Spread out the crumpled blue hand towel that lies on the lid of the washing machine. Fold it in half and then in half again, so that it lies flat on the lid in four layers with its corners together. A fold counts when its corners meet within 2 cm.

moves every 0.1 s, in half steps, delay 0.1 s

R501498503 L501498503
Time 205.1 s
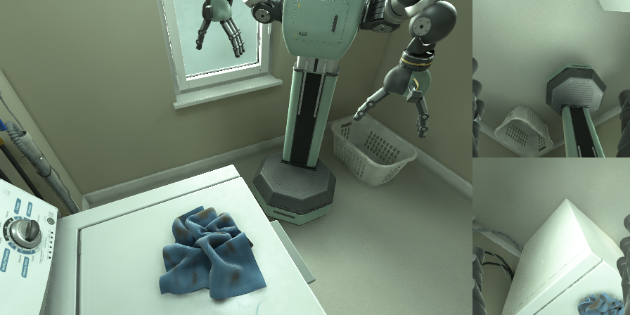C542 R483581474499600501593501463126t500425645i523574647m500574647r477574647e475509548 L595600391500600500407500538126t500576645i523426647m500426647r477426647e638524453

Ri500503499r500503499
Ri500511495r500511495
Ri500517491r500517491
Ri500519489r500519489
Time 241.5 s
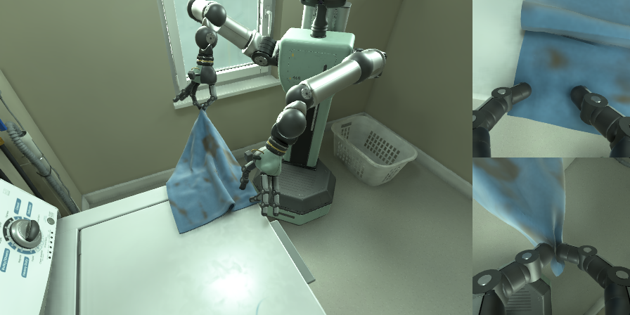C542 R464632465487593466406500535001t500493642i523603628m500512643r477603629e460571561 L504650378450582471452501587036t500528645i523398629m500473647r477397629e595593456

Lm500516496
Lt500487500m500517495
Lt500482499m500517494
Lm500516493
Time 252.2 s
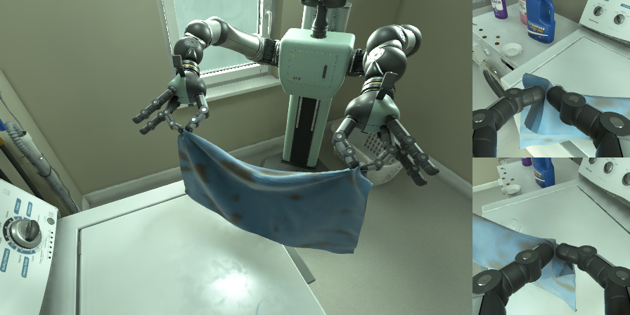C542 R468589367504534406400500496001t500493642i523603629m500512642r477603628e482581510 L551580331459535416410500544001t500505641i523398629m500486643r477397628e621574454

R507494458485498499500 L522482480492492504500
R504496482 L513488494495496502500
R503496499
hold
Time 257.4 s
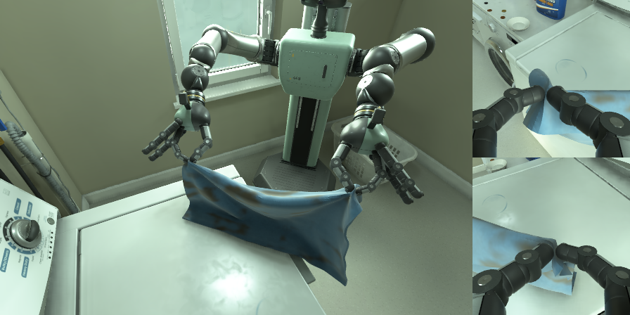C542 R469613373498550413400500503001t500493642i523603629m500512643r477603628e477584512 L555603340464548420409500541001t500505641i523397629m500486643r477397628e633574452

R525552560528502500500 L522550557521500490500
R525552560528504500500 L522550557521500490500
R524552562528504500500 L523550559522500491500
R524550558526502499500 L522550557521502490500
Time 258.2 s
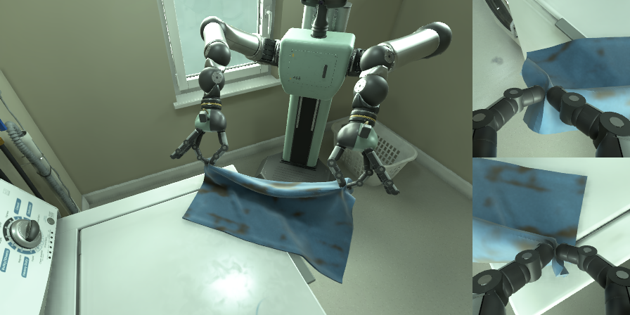C542 R475635390495576435400500508001t500493642i523603629m500512643r477603628e478581514 L561623358470570435409500542001t500505641i523397629m500486643r477397628e641573453

R482520451500504500500 L489516472
R484520456497502501500 L490514475497500501500
R485524465496502501500 L492510482
R489528472494504500500 L495512485497500501500
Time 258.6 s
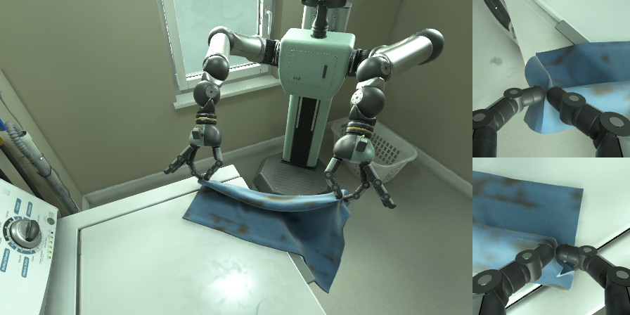C542 R471640380494575435401501510001t500493642i523603629m500512643r477603628e485587504 L559627352470570435409500542001t500505641i523397629m500486643r477397628e636576451

R489530477 L496512488497500501500
R490528479496502501500 L497512490497500501500
R496516488
L499498502
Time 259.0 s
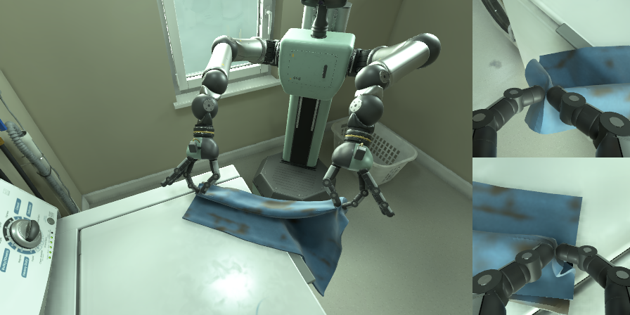C542 R469647375492574433401501512001t500493642i523603629m500512643r477603628e487592500 L558630349469569434409500542001t500505641i523397629m500486643r477397628e635578450

hold
hold
hold
hold
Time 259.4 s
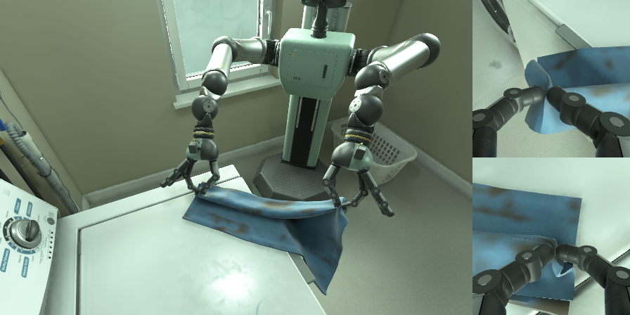C542 R469646375492573433401501512001t500493642i523603629m500512643r477603628e487592500 L558630350469568434409500542001t500505641i523397629m500486643r477397628e635578450

L500498500
hold
hold
hold
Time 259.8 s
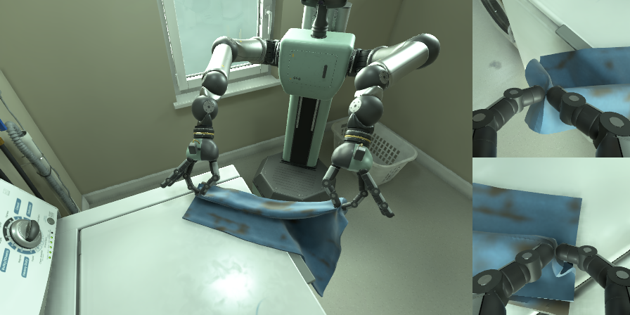C542 R469646375492574433401501512001t500493642i523603629m500512643r477603628e487592500 L558630349469568434409500542001t500505641i523397629m500486643r477397628e634578450

hold
hold
hold
hold
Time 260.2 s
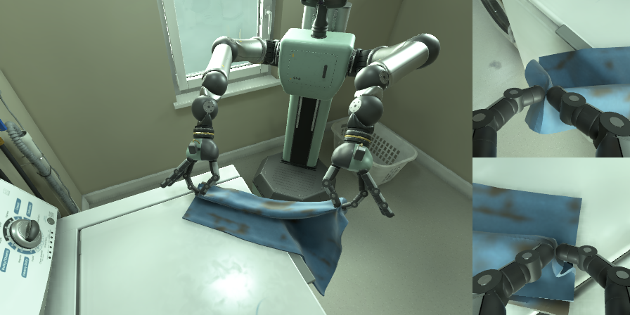C542 R469646375492573433401501512001t500493642i523603629m500512643r477603628e487592500 L558630349469568434409500542001t500505641i523397629m500486643r477397628e634578450

hold
hold
hold
hold
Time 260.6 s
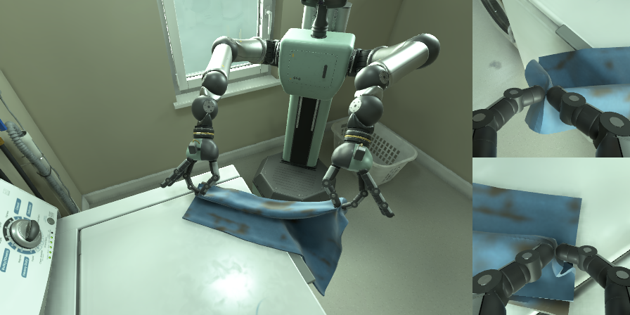C542 R469646375492573433401501512001t500493642i523603629m500512643r477603628e487592500 L558630349469568434409500542001t500505641i523397629m500486643r477397628e634578450

hold
Rt500484503i500499500m500508505r500499500
Rt500480503m500511505
Rt500479503i500501499m500512505r500501499
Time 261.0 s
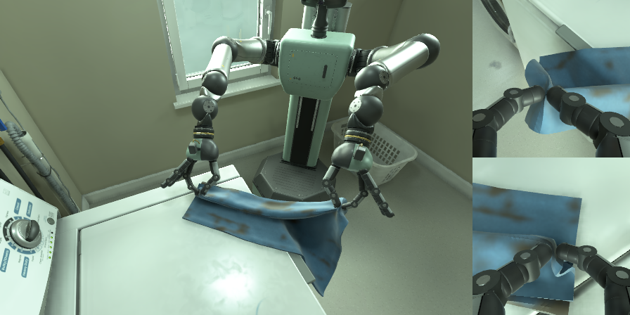C542 R469646375492573433401501512014t500484644i523600631m500517646r477600631e487592500 L558630349469568434409500542001t500505641i523397629m500486643r477397628e634578450

Rt500491501i500502498m500505501r500502498
Rt500499500m500499499
Rt500503500i500504496r500504497
Rt500503500i500504496
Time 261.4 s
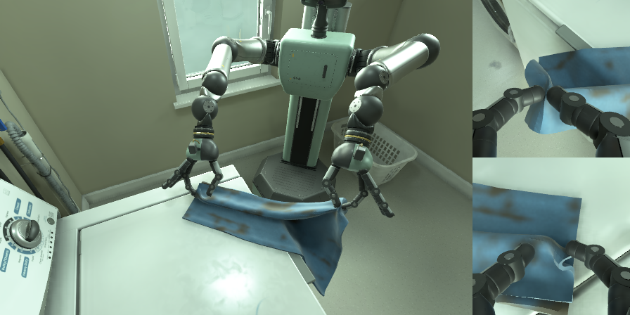C542 R469646375492573433401501512027t500476645i523599632m500521647r477600631e487592500 L558630349469568434409500542001t500505641i523397629m500486643r477397628e634578450

Rr500503498
hold
hold
R501492504500504500500
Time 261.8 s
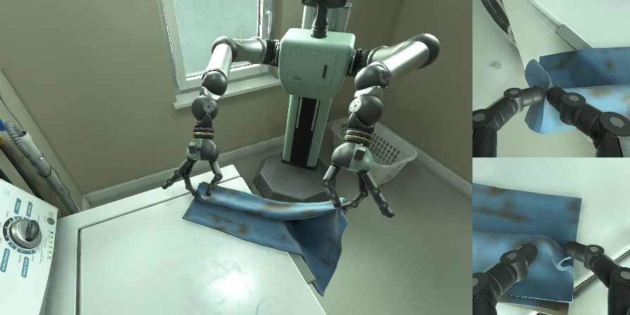C542 R469646375492573433401501512024t500478645i523600632m500520646r477602630e487592500 L558630349469568434409500542001t500505641i523397629m500486643r477397628e634578450

R502476511502508501500
R510466521506514500500
R518470528513520498500
R521480531518522496500
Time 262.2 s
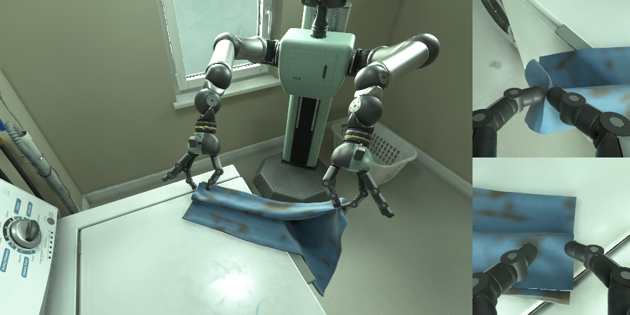C542 R471641378486577438402500522024t500478645i523599632m500520646r477602630e491588500 L558629349469568434409500542001t500505641i523397629m500486643r477397628e635578450

R521486529517520495500
R517492523512516496500
R505496515507508498500
hold
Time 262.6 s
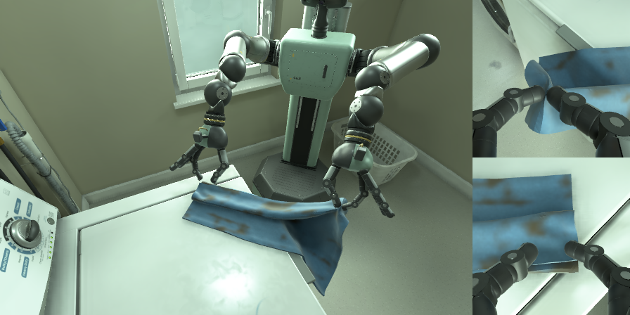C542 R474639382482583447406500533024t500478645i523599632m500520646r477602630e499587496 L558630349469568434409500542001t500505641i523397629m500486643r477397628e634578450

hold
hold
hold
R502498505
R502498507
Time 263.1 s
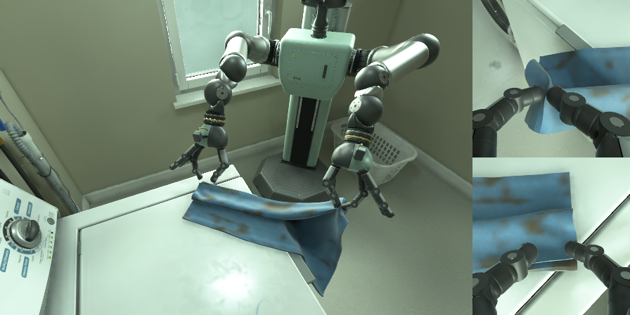C542 R473639383482583447406500533024t500478645i523599632m500520646r477602630e500587496 L558630349469568434409500542001t500505641i523397629m500486643r477397628e634578450

hold
hold
hold
hold
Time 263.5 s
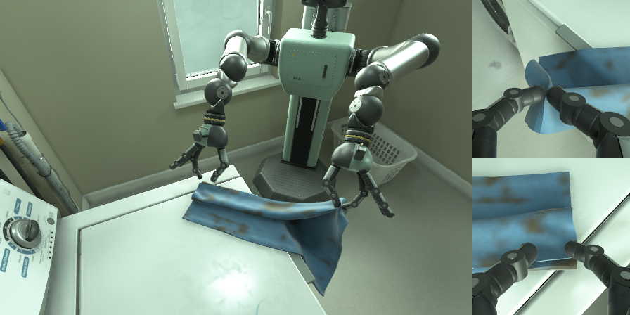C542 R473639383481583447406500533024t500478645i523599632m500520646r477602630e499586496 L558630349469568434409500542001t500505641i523397629m500486643r477397628e635578450

hold
R498518499497498501500
R495536492
R494540494498498499500
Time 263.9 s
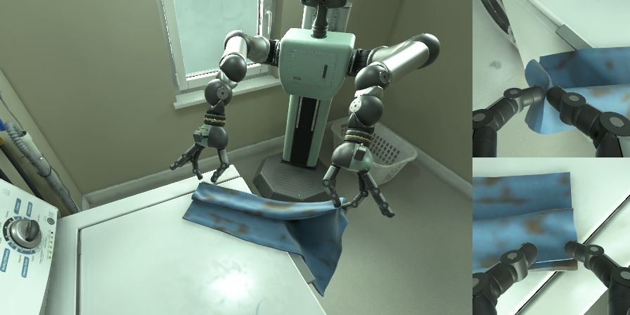C542 R473642382482582446405500532024t500478645i523599632m500520646r477602630e498588496 L558629349469568434409500542001t500505641i523397629m500486643r477397628e635578450

R497534497498496499500
R497528501
R499524502499498502500 L501496504
R501514503500498500500
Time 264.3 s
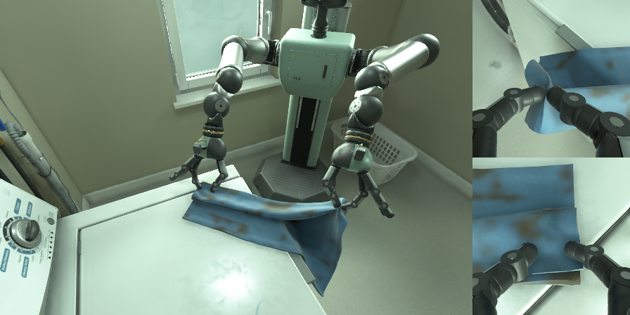C542 R472649380483582445405500530024t500478645i523599632m500520646r477602630e496591496 L558630349469568434409500542001t500505641i523397629m500486643r477397628e635578450

hold
hold
hold
hold
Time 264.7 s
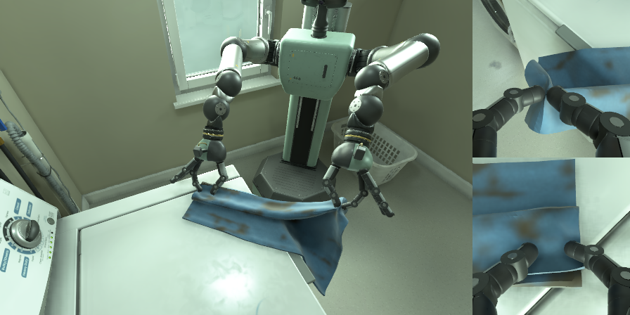C542 R472650380483582445404500530024t500478645i523599632m500520646r477602630e495592496 L558629349469568434409500542001t500505641i523397629m500486643r477397628e634578450

Rt500507500i500506494m500493500r500503497
Rt500524493m500483494
Rt500525491
Rt500523491m500484493
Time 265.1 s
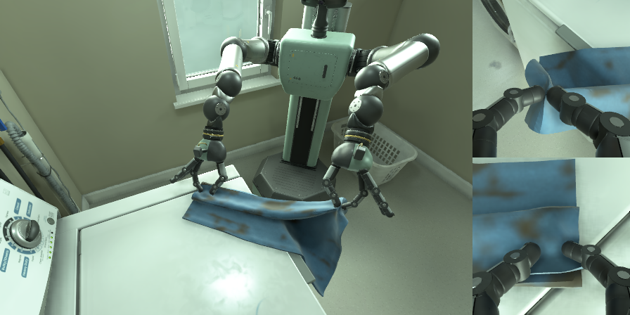C542 R472650380483582445404500530004t500489643i523601631m500511644r477602630e495592496 L558630349469568434409500542001t500505641i523397629m500486643r477397628e634578450

Rm500484492
Rt500514492m500484492
Rt500514492
hold
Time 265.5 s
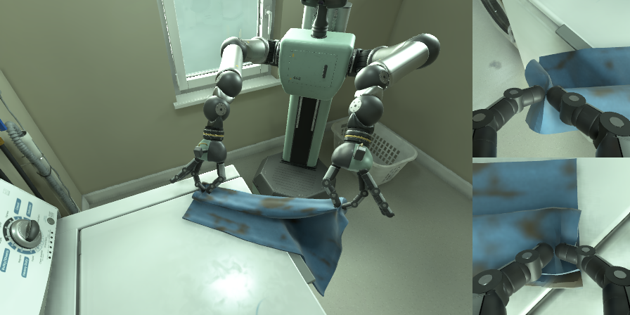C542 R473650380483582445404500530001t500493643i523601630m500511643r477602630e495592496 L558630349469568434409500542001t500505641i523397629m500486643r477397628e634578450

hold
R498476506495500502500 L497488503497500501500
R497450508490500503500 L494478504496502501500
R497432509488502504500 L494470506495502502500
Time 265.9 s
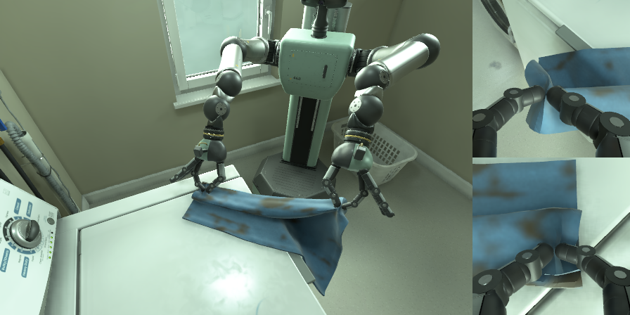C542 R472647380482580443404500530000t500493643i523601630m500511643r477602630e493589498 L557628349469568433409500542001t500505641i523397629m500486643r477397628e635578450

R497428508487502506500 L492466505495502502500
R495428507485502505500 L490464503495502502500
R492430505486502503500 L489460502492502504500
R487426506485502505500 L487452502490502505500
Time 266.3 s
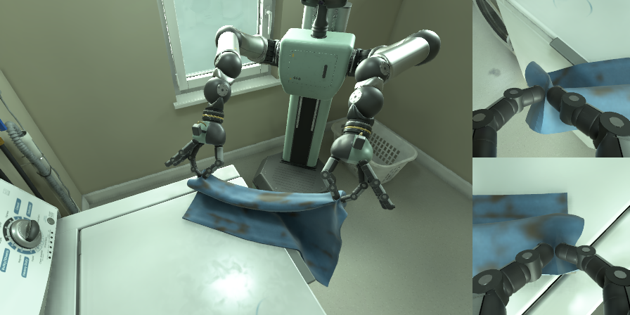C542 R471632381479574436405500531000t500493643i523601630m500511643r477602629e490581504 L555621350467564431410500544001t500505641i523397629m500486643r477397628e634575451

R487420506483502506500 L485444501489502507500
R485414507481502506500 L482434502489504507500
R479406505478502507500 L479426499486504508500
R477404504476502508500 L479424499485502507500
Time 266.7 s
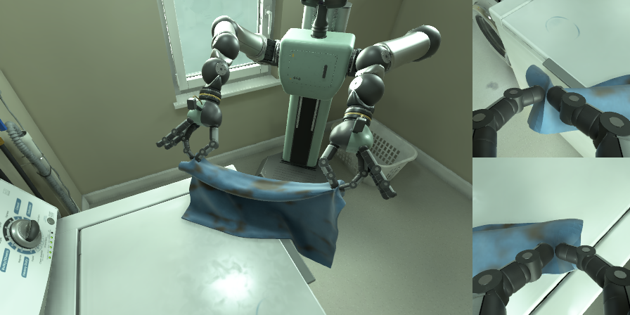C542 R467614381474563427405499533000t500493642i523601630m500511643r477602629e487575511 L551608349462557427411500546001t500505641i523397629m500486643r477397628e634572454

R477404504476504508500 L477424498482502508500
R475402504476504508500 L474424497482504508500
R472404500476502508500 L470428495484504509500
R457418495473504509500 L457434489481504512500
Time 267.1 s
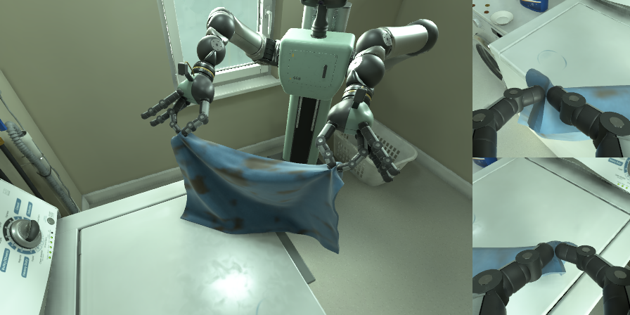C542 R462592381469548418406500535000t500493642i523601630m500511643r477603629e484571516 L545591348457545421412500548001t500505641i523397629m500486643r477397628e631570456

R441436487472506511500 L443448481476504513500
R427464478472506511500 L430470475476504513500
R419484472472506511500 L426490471477504515500
R419498472475506510500 L426502471478506513500
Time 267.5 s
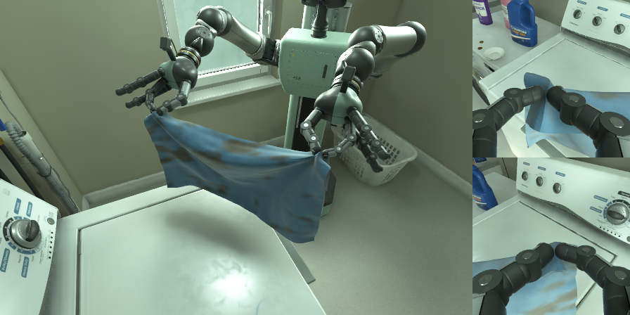C542 R448580377463528411408500538000t500493642i523601630m500511643r477603629e481575515 L532582343452528417414500550001t500505641i523397629m500486643r477397628e620575454

R428504476478506509500 L431504473479504511500
R445502482482504508500 L447504481483504511500
R462500488487504506500 L462502488488502509500
R484498496492502504500 L485498495492500505500
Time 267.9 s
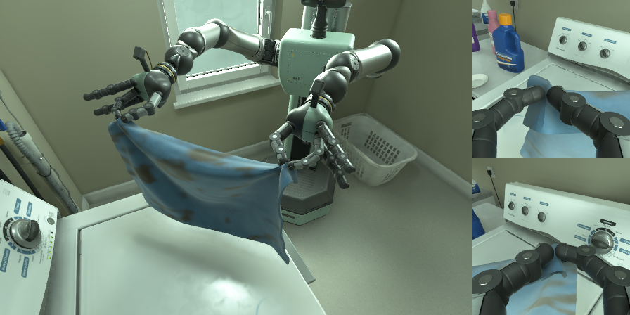C542 R432581371458513410409500542000t500493642i523601630m500511643r477603629e480583511 L518583336447513416415500553001t500505641i523397629m500486643r477397628e606586453

R499498502 L499498502
hold
hold
hold
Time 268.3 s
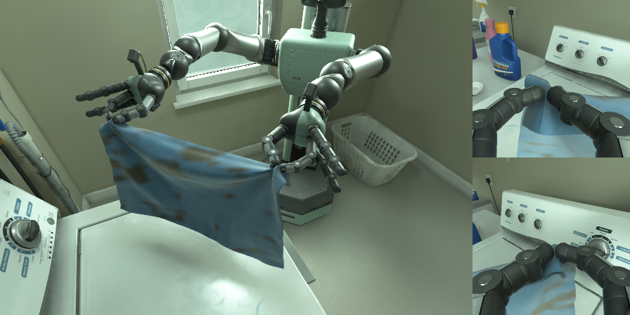C542 R431581371458510410409500542000t500493642i523601630m500511643r477603629e479583510 L516582336447510416415500553001t500505641i523397629m500486643r477397628e605587453

hold
R504498501 L504500506
R504498499 L506500506
hold
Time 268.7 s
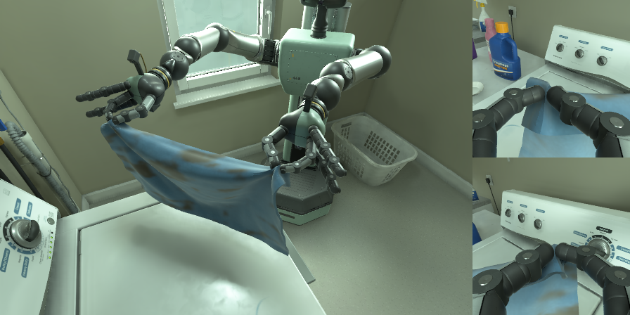C542 R431581371458510410409500542000t500493642i523601630m500511643r477603629e480584510 L516583336447510416415500553001t500505641i523397629m500486643r477397628e605587453

hold
hold
hold
hold
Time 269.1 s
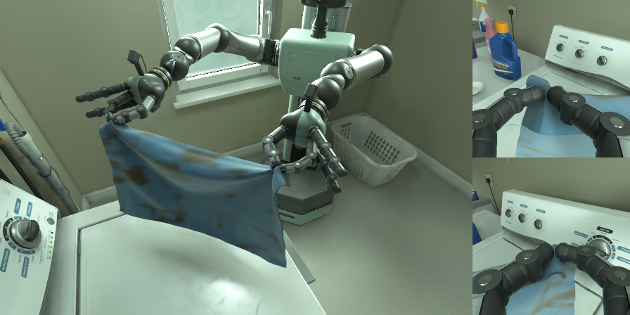C542 R431581370458510410409500542000t500493642i523601630m500511643r477603629e480584510 L516583336447510416415500553001t500505641i523397629m500486643r477397628e606587453

hold
hold
hold
hold
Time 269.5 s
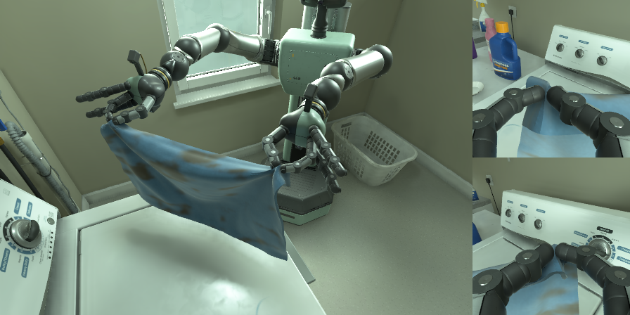C542 R431581370458510410409500542000t500493642i523601630m500511643r477603629e480584510 L516583336447510416415500553001t500505641i523397629m500486643r477397628e606587453

hold
hold
hold
hold
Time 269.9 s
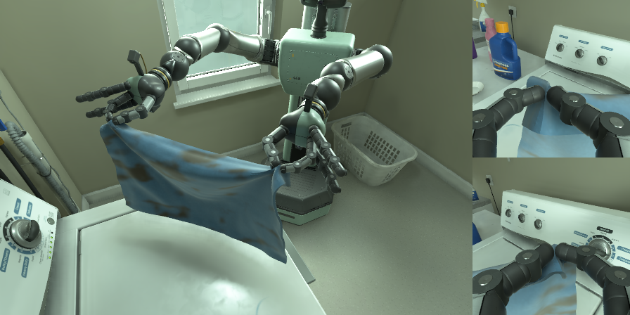C542 R431581370458510410409500542000t500493642i523601630m500511643r477603629e480584510 L516583336447510416415500553001t500505641i523397629m500486643r477397628e606587453

hold
hold
hold
hold
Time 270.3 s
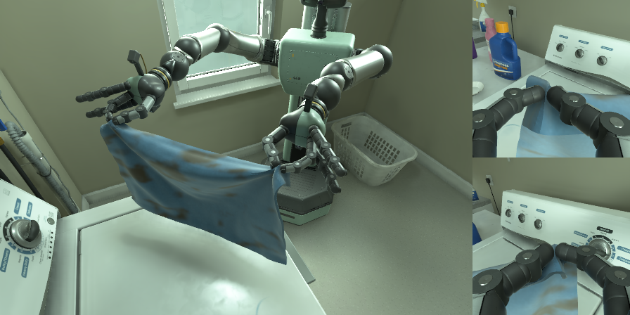C542 R431581370458510410409500542000t500493642i523601630m500511643r477603629e480584510 L516583336447510416415500553001t500505641i523397629m500486643r477397628e606587453

hold
hold
hold
hold
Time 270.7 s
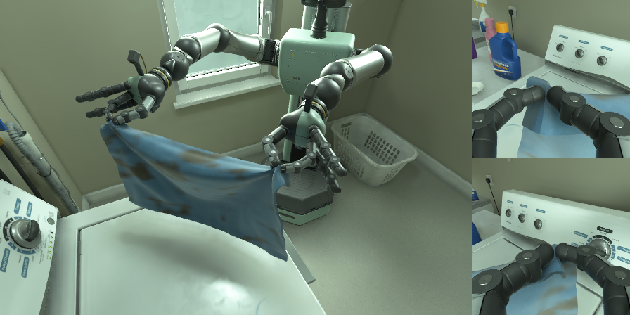C542 R431581370458510410409500542000t500493642i523601630m500511643r477603629e480584510 L516583336447510416415500553001t500505641i523397629m500486643r477397628e606587453

hold
hold
hold
hold
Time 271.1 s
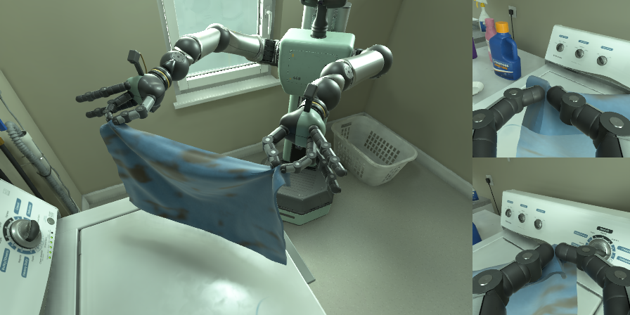C542 R431581370458510410409500542000t500493642i523601630m500511643r477603629e480584510 L516583336447510416415500553001t500505641i523397629m500486643r477397628e606587453

hold
hold
hold
hold
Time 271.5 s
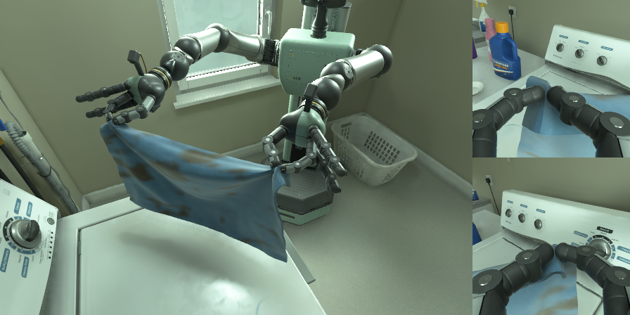C542 R431581370458510410409500542000t500493642i523601630m500511643r477603629e480584510 L516583336447510416415500553001t500505641i523397629m500486643r477397628e606587453

hold
hold
hold
hold
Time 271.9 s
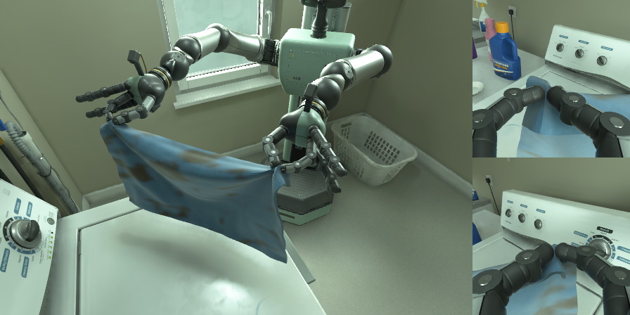C542 R431581370458510410409500542000t500493642i523601630m500511643r477603629e480584510 L516583336447510416415500553001t500505641i523397629m500486643r477397628e606587453

hold
hold
hold
hold
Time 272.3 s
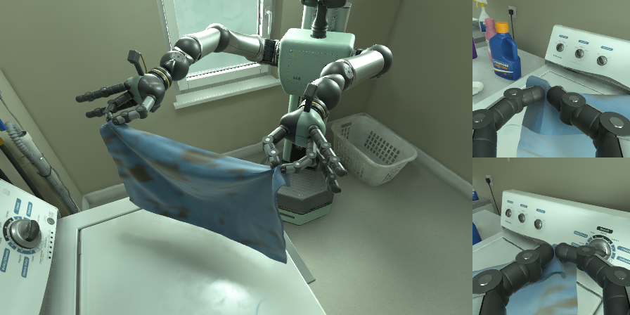C542 R431581370458510410409500542000t500493642i523601630m500511643r477603629e480584510 L516583336447510416415500553001t500505641i523397629m500486643r477397628e606587453

hold
hold
R505520504 L507520505503502499500
R504542506503500499500 L507544505
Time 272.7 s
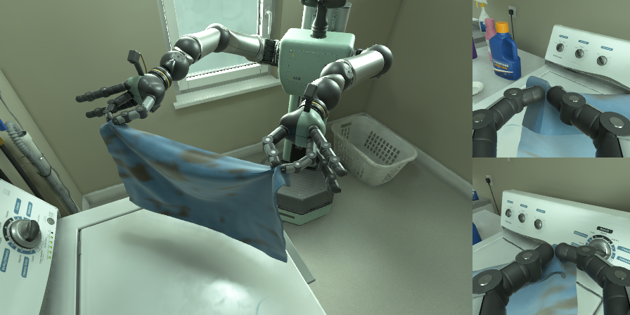C542 R431581370458510410409500542000t500493642i523601630m500511643r477603629e479584510 L516583336447510416415500553001t500505641i523397629m500486643r477397628e607587453

R502554505 L506556502503500499500
R504554506503500497500 L505556504505500498500
R506552513506500496500 L508552514506500496500
R511548521510500497500 L513550522508500495500
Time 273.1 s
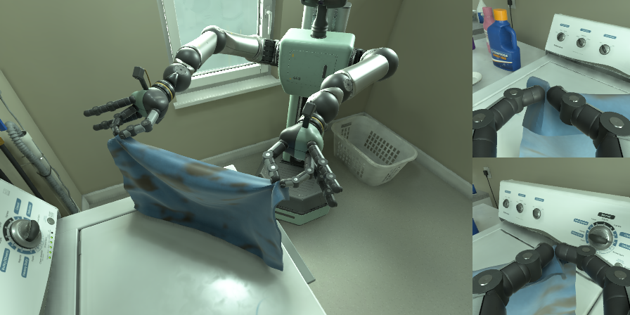C542 R431594371458514410409500542000t500493642i523601630m500511643r477603629e475587513 L517596336447514416416500554001t500505641i523397629m500486643r477397628e611588450

R517548534513500494500 L518546532514500492500
R520548544516498491500 L522548540516500491500
R520548550521498490500 L523548547517498489500
R521550552522500491500 L524548551520498486500
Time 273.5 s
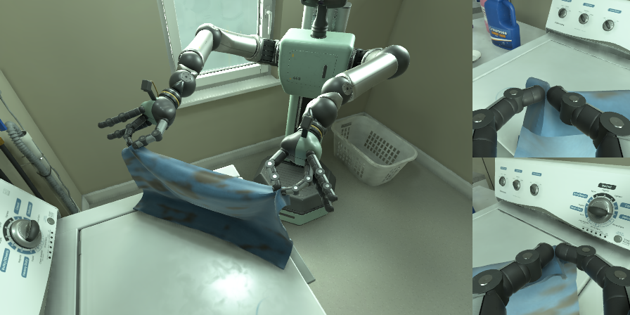C542 R434606379459525412409501542000t500493642i523601630m500511643r477603629e469585520 L520607343449525418415500553001t500505641i523397629m500486643r477397628e619584449

R525550554522498491500 L523550553522500487500
R524550551523498489500 L524548551522500487500
R524552551523498489500 L525550549522498487500
R523552553522500491500 L524550551522498487500
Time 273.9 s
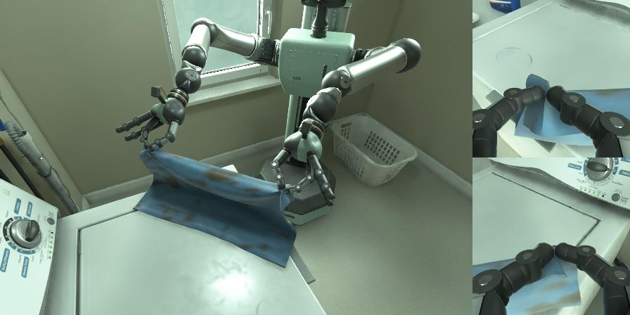C542 R439618390463542417409500541000t500493642i523601630m500511643r477603629e465583527 L525619355452543423415500553001t500505641i523397629m500486643r477397628e624580450

R523548555522500491500e496492516 L523548553519498488500
R524550556522500491500e497492514 L524546556519498488500e504490506
R524548556521500490500 L524546556521498489500
R524548556521500489500 L524544556521498489500
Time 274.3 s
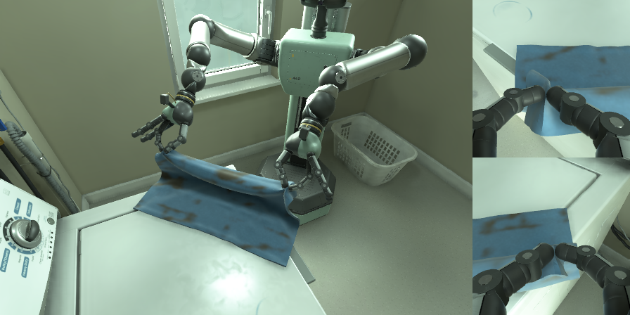C542 R444630402466557425409500541000t500493642i523601630m500511643r477603629e463581532 L530630367458558430414500551001t500505641i523397629m500486643r477397628e627578451

R523546553522500491500 L525546554519498488500
R523548553522500491500 L525546554519498488500
R525548554521498490500e486518508 L523544553519498488500
R524544551520500492500e485522505 L522542551519498490500
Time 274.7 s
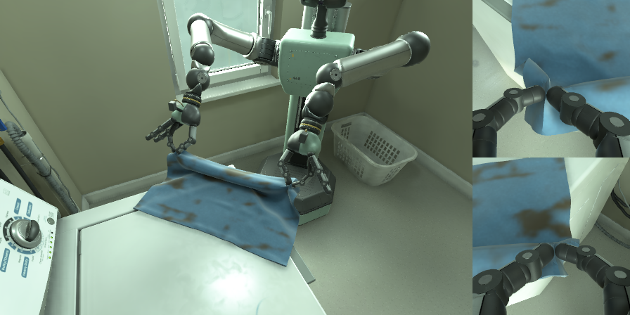C542 R449641414471571435409500541000t500493642i523601630m500511643r477603629e461583536 L535641379465571439413500550001t500505641i523397629m500486643r477397628e628577451

R518536545517500494500e493512502 L518534543516498491500
R514526531513500494500e498504499 L514526531511500493500
R508514518e501502496 L508514518506500496500
hold
